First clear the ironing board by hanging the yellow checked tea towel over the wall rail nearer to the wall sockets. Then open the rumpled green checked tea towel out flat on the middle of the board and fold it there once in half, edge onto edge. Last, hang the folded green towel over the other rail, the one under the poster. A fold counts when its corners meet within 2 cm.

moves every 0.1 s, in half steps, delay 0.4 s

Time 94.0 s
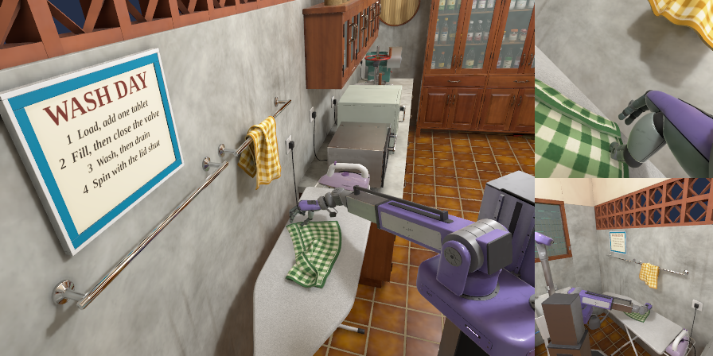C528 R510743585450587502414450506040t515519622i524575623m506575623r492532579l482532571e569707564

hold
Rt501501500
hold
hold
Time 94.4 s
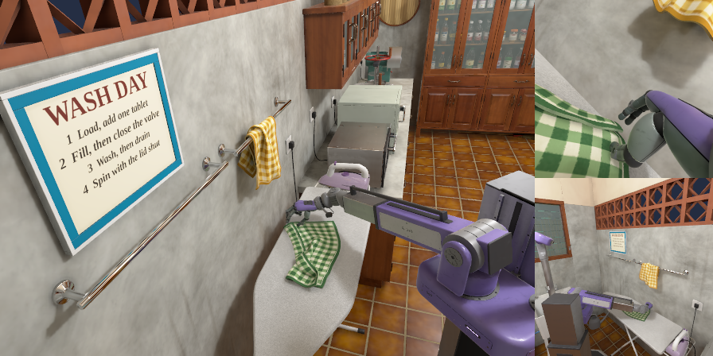C528 R506743586450587503414450506040t515520622i524575623m506575623r492532579l482532571e566707565

R514486501500504500500t501498500i500502500m500502500
R529472504500508500500t501497500i500503500m500503500
R555472503501508502500t500497500
R575484502i500501500m500501500
R588492502500502500500
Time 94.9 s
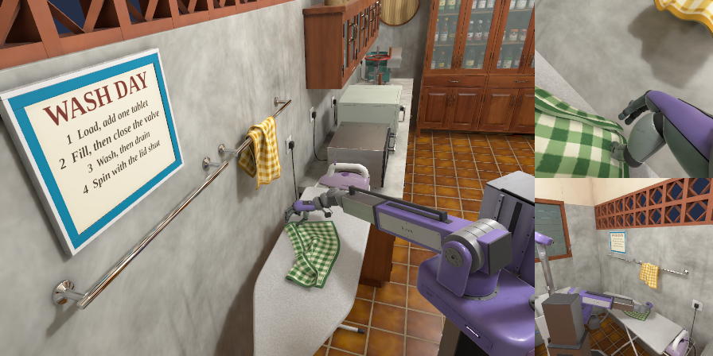C528 R506743586450587503414450507040t515520622i524575623m506575623r492532579l482532571e567707565

R589498501
R591500499
R587502501
R565514500
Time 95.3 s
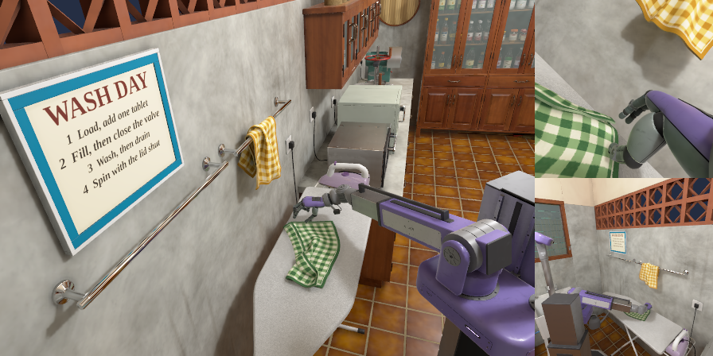C528 R520739587450586505414449510045t516518622i524577623m506578623r492532579l482532571e579704563

R546526498
R535524495
R535512492
R539504491
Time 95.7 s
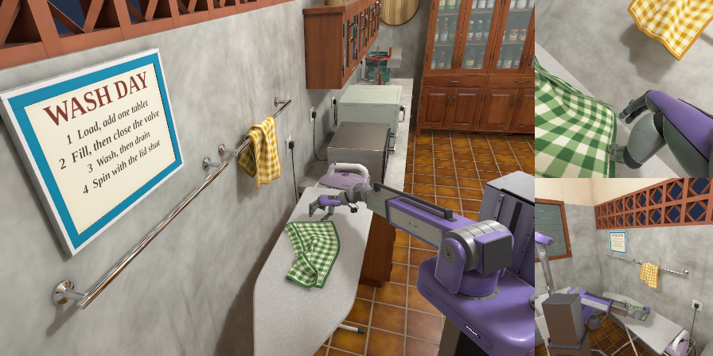C528 R537740587450586505414449510045t516518622i524577623m506578623r492532579l482532571e593704562

R544502490t499498500
R544502490
R544500490t499496500
R538492492t500495501
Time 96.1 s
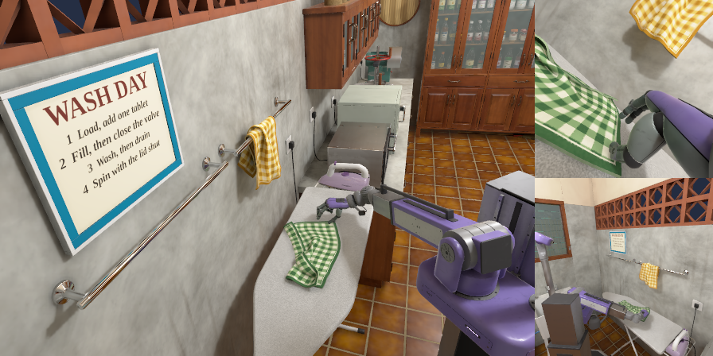C528 R545743586450586505414449510042t516520622i524577623m506578623r492532579l482532571e600707561

R528482492t500494501
R503472497t500495501
R477466501t500499500
R453472506t500502500
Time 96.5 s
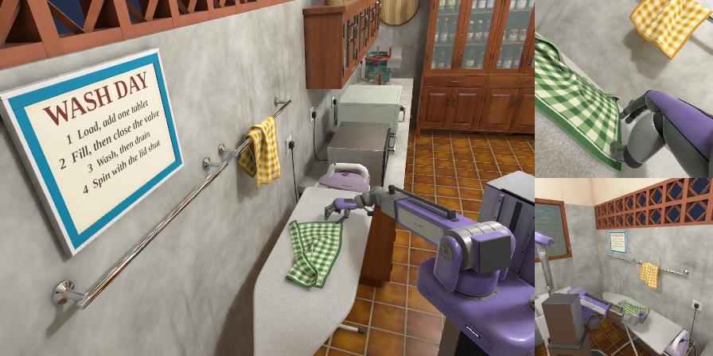C528 R554743584450586505414449510043t515519621i524577623m506578623r492532579l482532571e607707559

R440484509
R437492509
R445494507
R469496503
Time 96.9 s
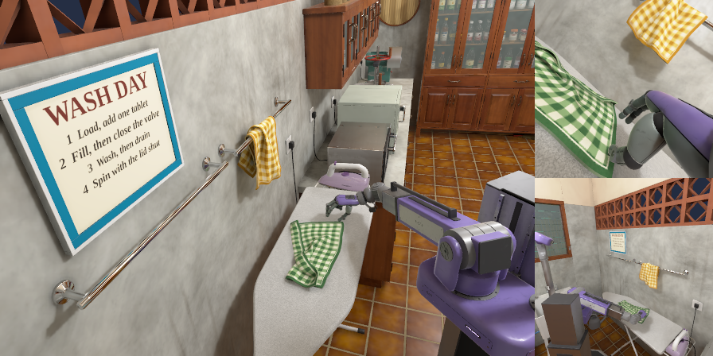C528 R551737585450587505414450510046t515516622i524577623m506578623r492532579l482532571e605702559

hold
R499498498
hold
hold
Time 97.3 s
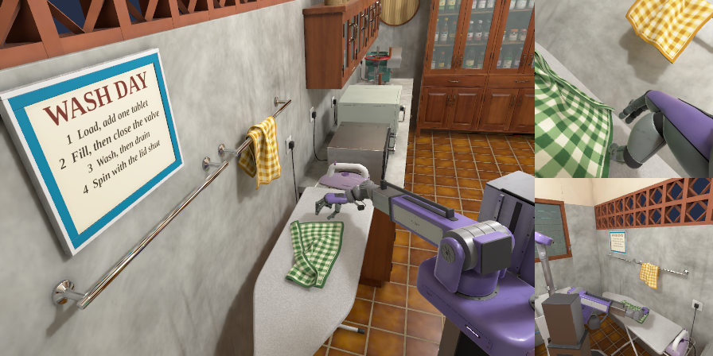C528 R540737587450587505414450510045t515517622i524577623m506578623r492532579l482532571e596701562

R481502495501500502500
R458508493501498502500
R444510492501496504500
R438512492501494504500
R435512491501496504500
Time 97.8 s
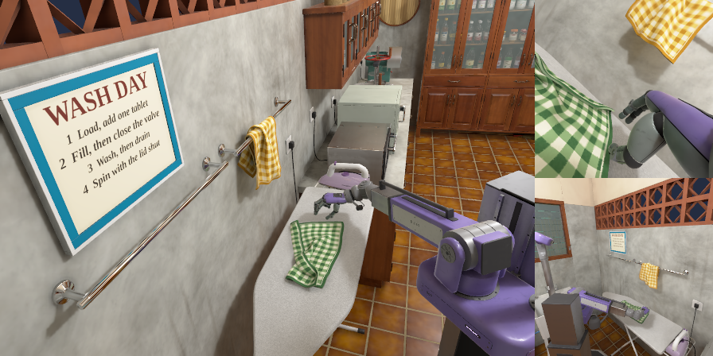C528 R539737587450586505414449510045t515517622i524577623m506578623r492532579l482532571e595701561

R438510492501496504500
R445508494
R452506496500498503500
R459502498
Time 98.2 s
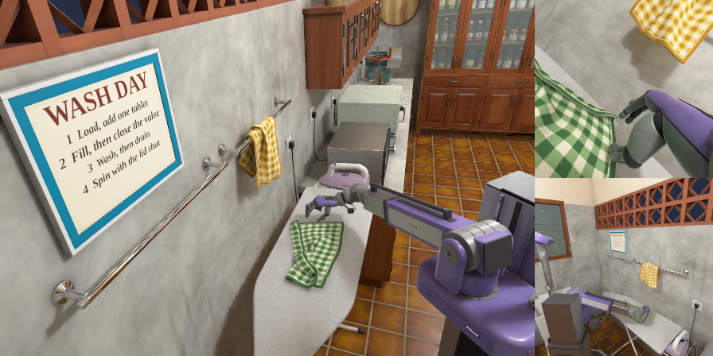C528 R526739585447585504415447507045t515517622i524577623m506578623r492532579l482532571e585705562

R465500498
R466500500501500502500
R469500500
R470500502
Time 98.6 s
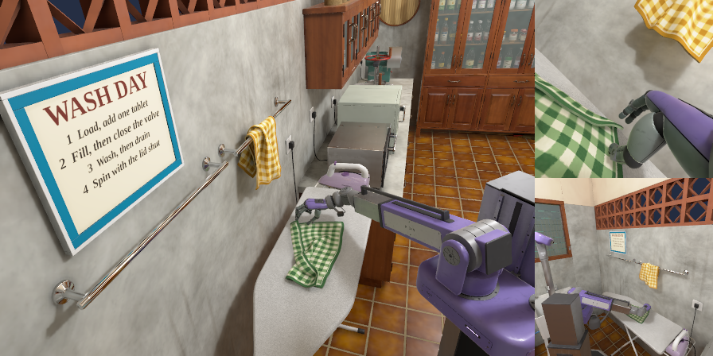C528 R516741585446584503416446506045t515517622i524577623m506578623r492532579l482532571e576707563

R472500500
R482500500
R493498498
hold
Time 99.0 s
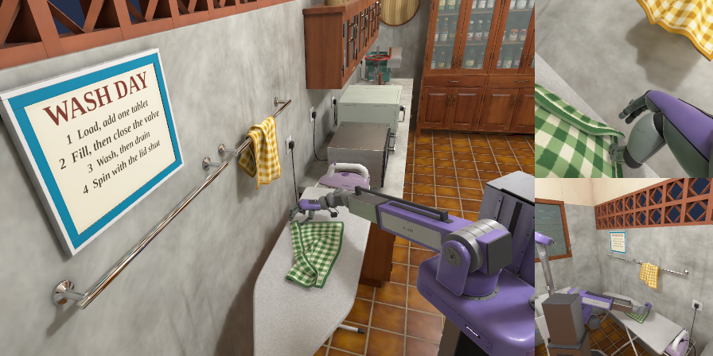C528 R509741585446584503416445505045t515517622i524577623m506578623r492532579l482532571e571708564

hold
hold
hold
hold
R500498497
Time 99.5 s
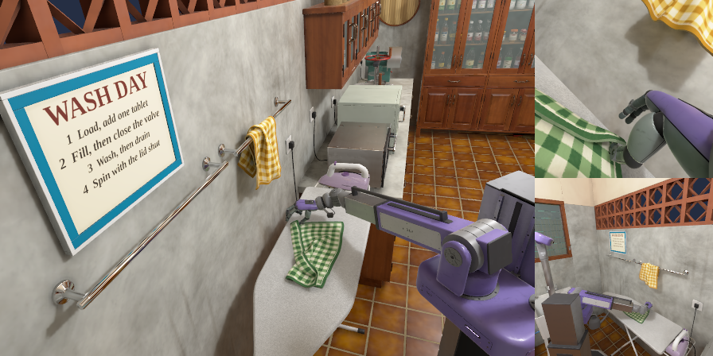C528 R507741585445584503416445505045t515517622i524577623m506578623r492532579l482532571e569708564

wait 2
Rt500503500i500497500m500497500
Rt500505500i500495500m500495500
Ri500495500
Rt500504500i500496500m500495500
Rt500504500i500496500m500495500
Rt500504500i500496500m500495500
Rt500505500i500496500m500495500
Rt500505500i500496500m500495500
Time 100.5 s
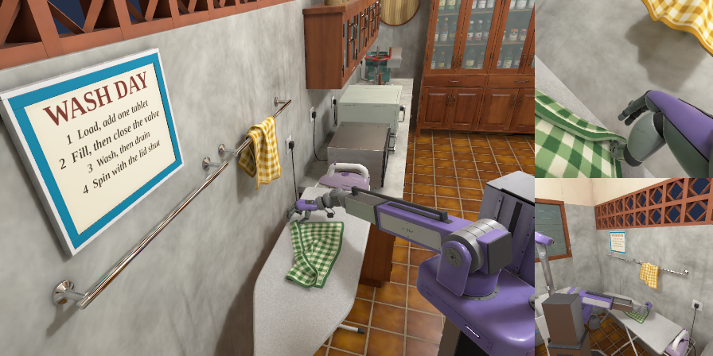C528 R507741585445584503416445505035t515522622i524572623m506572623r492532579l482532571e569708564

Rt500505500i500496500m500495500
Rt500505500i500496500m500495500
Rt500505500i500495500m500495500
Rt500505499i500495499m500495500
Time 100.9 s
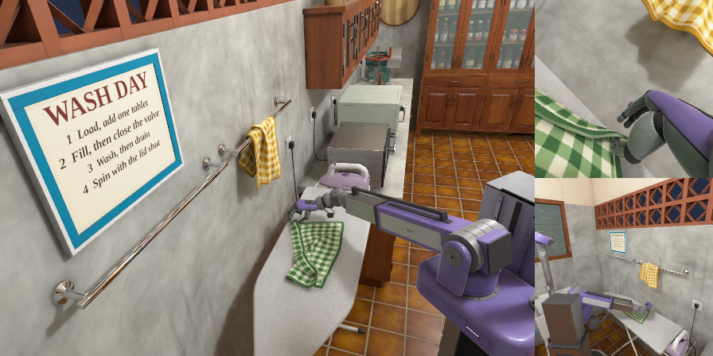C528 R507741585445584503416445505024t515527622i524567623m506566623r492532579l482532571e569708564

Rt500505499i500496499m500495500
Rt500504500i500497499m500495500
Rt500503500i500499500m500495500
Rt500503500i500501500m500495500
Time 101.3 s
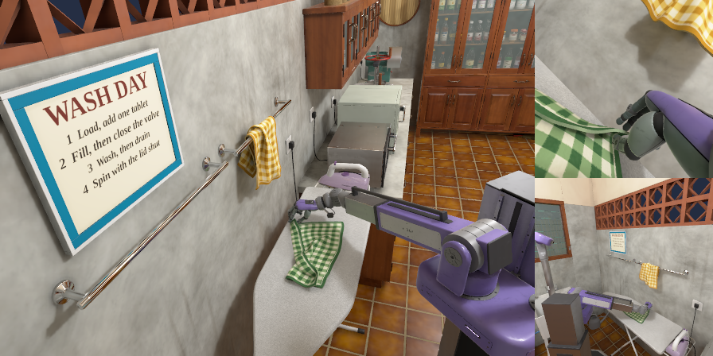C528 R507741585445584503416445505012t515533622i524562623m506560623r492532579l482532571e569708564

Rt500504500m500495500
Rt500504500i500500501m500495500
Rt500505500m500494500
Rt500506499
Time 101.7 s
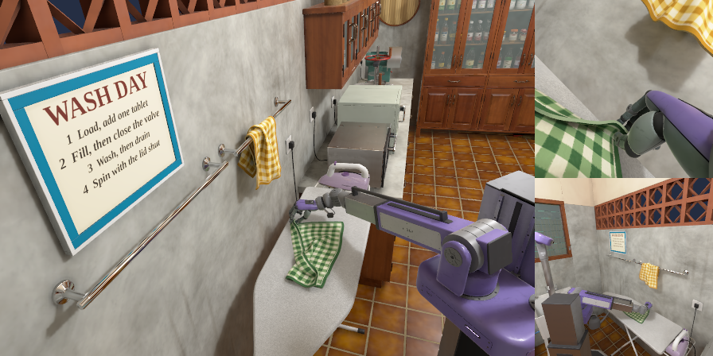C528 R507741585445584503416445505004t515537622i524559622m506554623r492532579l482532571e569708564

Rt500508499i500498500
Rt500503499i500496499m500496498
Ri500495499
hold
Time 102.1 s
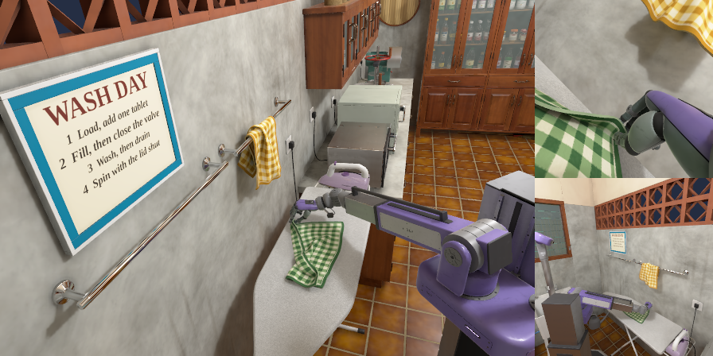C528 R507741585445584503416445505003t515537623i524560622m507552625r492532579l482532571e569708564

Ri500496499
Ri500495499
hold
Ri500495498
Rt500506498i499498499m499495498
Rt502523490i497491497m498486493r500499497l501500498
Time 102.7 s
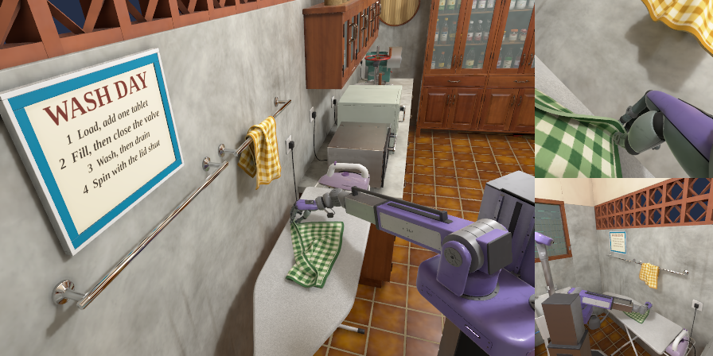C528 R507741585445584503416445505002t515537624i524555621m507552625r492532579l482532571e569708564

Rt505539478i495483493m496478487r500499496l501499496
Rt508548466i493477488m496472481l502499496
Rr500499496l502499496
Ri495478488r500499496l502499496
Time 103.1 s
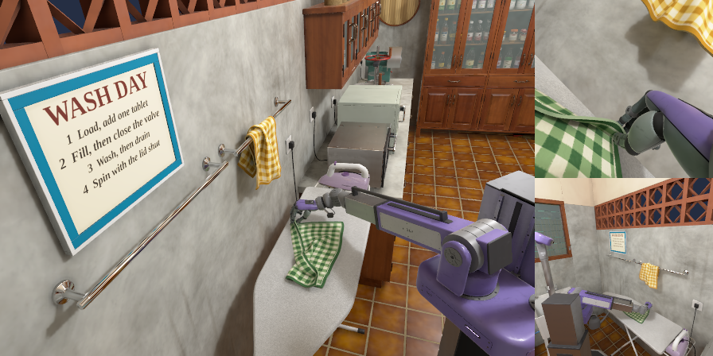C528 R507741585445584503416445505001t515536623i524553621m507552625r492532579l482532571e569708564

Rr500499496l501499496
Rm496474482r500499496l501499496
Rt508547466r500499496l500500497
Rr500499496l500500497
